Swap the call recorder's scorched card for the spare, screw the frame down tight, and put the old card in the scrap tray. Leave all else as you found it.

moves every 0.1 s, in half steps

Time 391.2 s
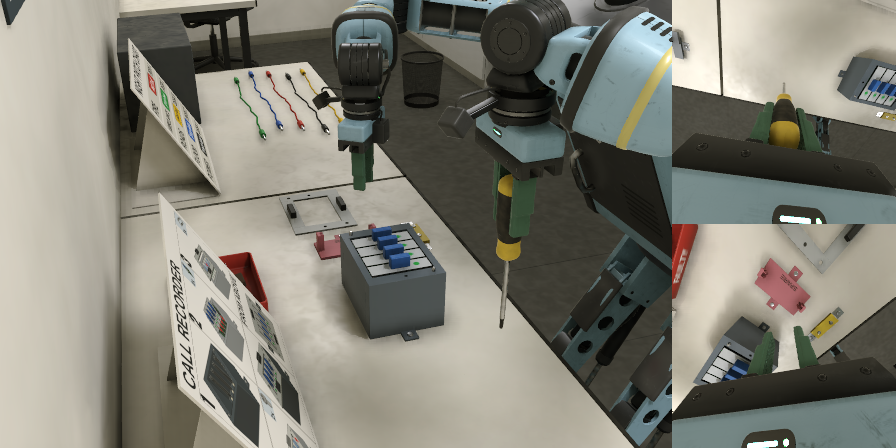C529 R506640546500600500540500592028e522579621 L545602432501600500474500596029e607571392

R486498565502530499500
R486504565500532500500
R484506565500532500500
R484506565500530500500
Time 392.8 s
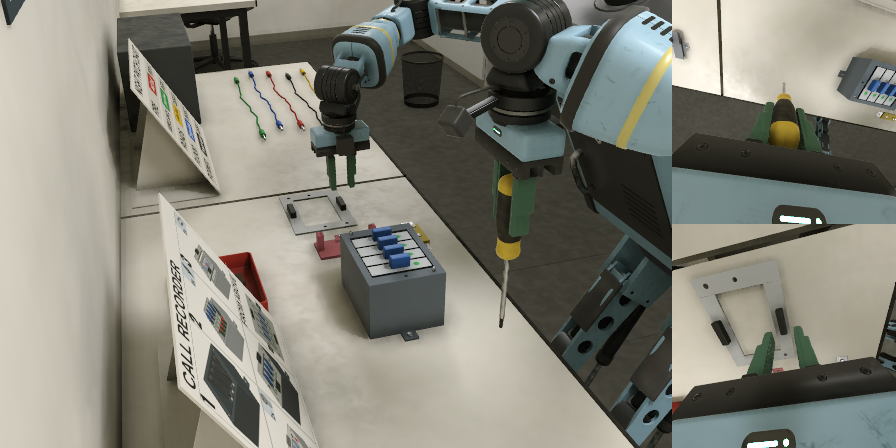C529 R496663590501600500596499529028e540589650 L545602432500600500474500596029e607571392

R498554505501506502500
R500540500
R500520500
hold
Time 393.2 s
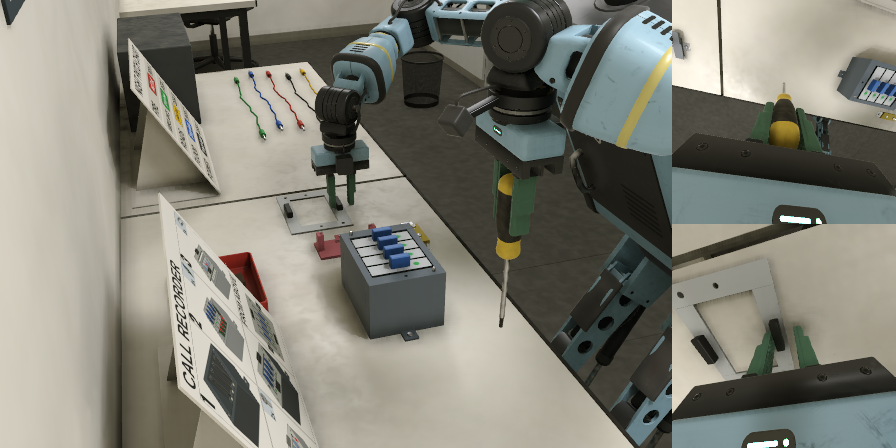C529 R495674591501600501597499526028e539593649 L545602432500600500474500596029e607571392

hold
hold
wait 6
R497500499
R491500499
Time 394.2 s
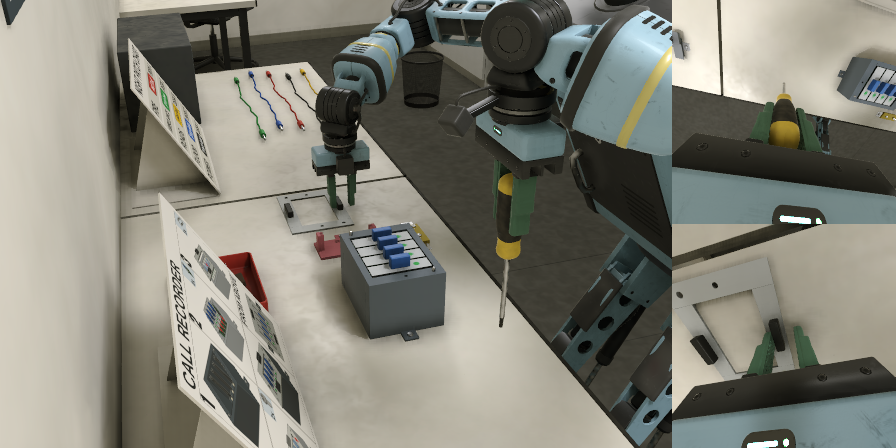C529 R496674591501600501597499526028e539593649 L545602432500600500474500596029e607571392

R489500500
R492502501
R494502501
hold
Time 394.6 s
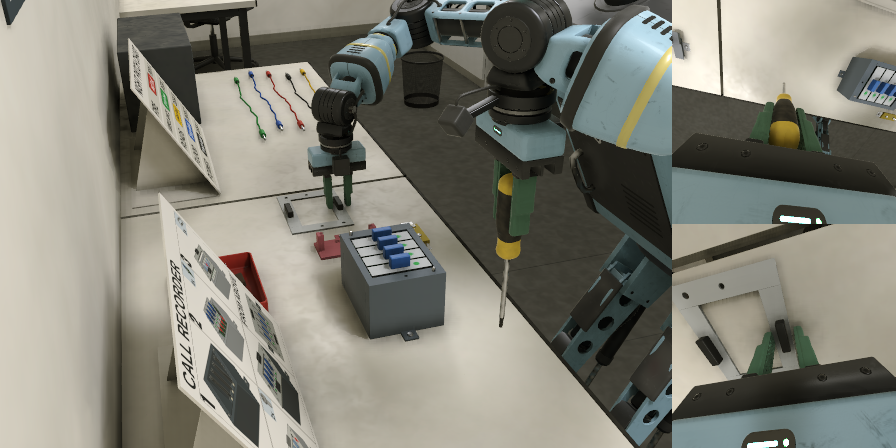C529 R493675591501600501597499526028e538593648 L545602432500600500474500596029e607571392

hold
R500500500500500500472
hold
hold
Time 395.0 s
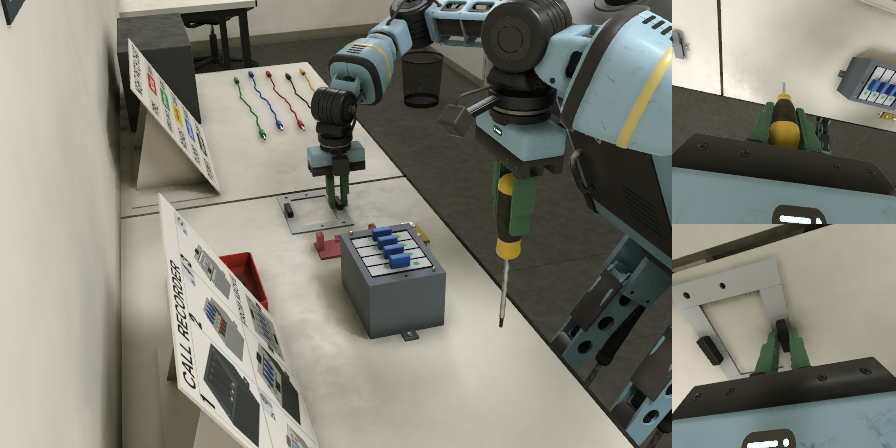C529 R493675591501600501597499526015e538593648 L545602432500600500474500596029e607571392

hold
hold
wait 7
R500486500
R502472499e504484505
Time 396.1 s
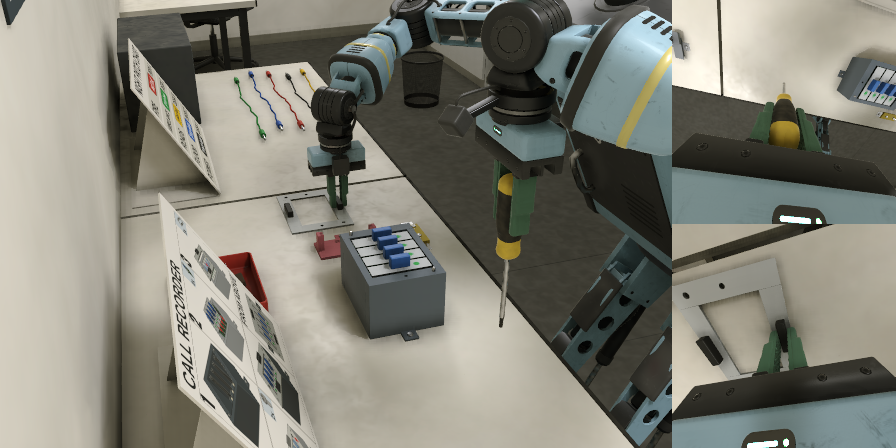C529 R493674591501600501597499526011e538593648 L545602432500600500474500596029e607571392

R502456499
R500442500
R500432500
R502426499
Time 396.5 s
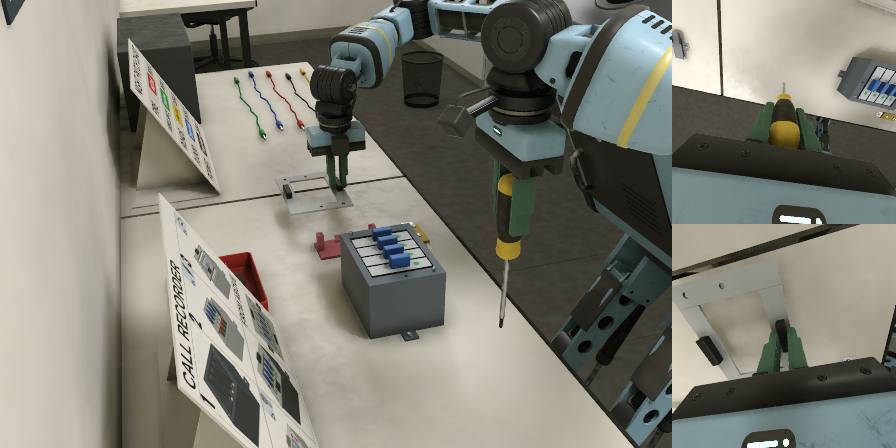C529 R494662591501600501597499526011e540588650 L545602432500600500474500596029e607570392

R502424499
R500424500
R500428496e503472501
R505430487
